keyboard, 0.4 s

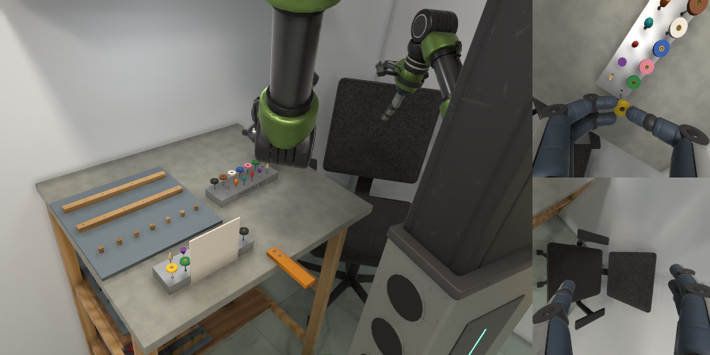R 360 369 1025, -16 65 74, -7 -76 65, 126, tips 0 -75 146, 12 74 147, -12 74 147. L 42 545 962, 0 100 0, -97 0 23, 10, tips 0 14 128, 12 -13 131, -12 -12 130. Base. Camera 629, 5 55 83, 100 -9 0

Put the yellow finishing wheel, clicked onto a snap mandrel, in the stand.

L> a1 f8 x10
